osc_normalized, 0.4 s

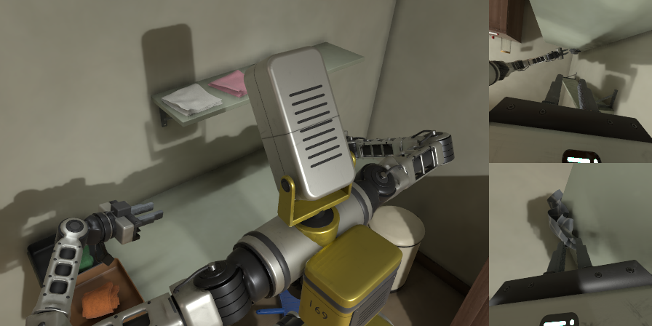R 456 -612 51, 76 -45 -47, -41 23 -88, 20. L 399 173 219, 9 -95 -31, 100 10 0, 30. Base. Camera -303 468 917, 61 -52 -60, -65 -76 0

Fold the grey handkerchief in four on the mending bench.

[0.157, -0.088, -0.039, 0.000, 0.000, 0.000, 0.63, 0.000, 0.000, 0.000, 0.000, 0.000, 0.000, 0.46, 0.000, 0.000, 0.000]
